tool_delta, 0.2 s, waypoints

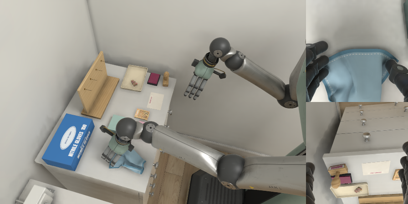R 218 788 683, -24 97 7, -26 0 -97, 126, tips 0 -75 145, 23 74 147, 0 74 147, -23 74 147. L -119 893 390, -24 97 9, 54 5 84, 85, tips 0 53 145, 23 -50 147, 0 -50 147, -23 -52 147. Camera 1714, 3 81 59, 100 -4 0

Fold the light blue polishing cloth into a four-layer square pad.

R500500500500500500500 L498496502500500498506t500504500i500495500m500495500r500493500
